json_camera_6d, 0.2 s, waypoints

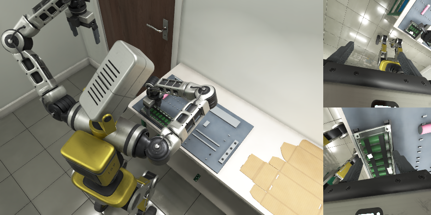R -45 9 1268, -1 60 80, 67 -59 45, 77. L -334 -314 1009, -2 60 80, 90 36 -25, 110. Base. Camera 1076, 2 -60 -80
{"right": {"position": [-0.045, 0.009, 1.268], "rotation": [-0.743, -0.543, 0.392, 0.670, -0.590, 0.451], "gripper": 0.077}, "left": {"position": [-0.334, -0.314, 1.009], "rotation": [0.439, -0.717, 0.541, 0.898, 0.361, -0.250], "gripper": 0.110}, "base": [0.000, 0.000, 0.000]}

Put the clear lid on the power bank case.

{"right": {"position": [-0.044, 0.011, 1.272], "rotation": [-0.740, -0.549, 0.389, 0.672, -0.587, 0.451], "gripper": 0.069}, "left": {"position": [-0.334, -0.314, 1.009], "rotation": [0.439, -0.717, 0.541, 0.898, 0.361, -0.250], "gripper": 0.110}, "base": [-0.001, 0.000, 0.000]}
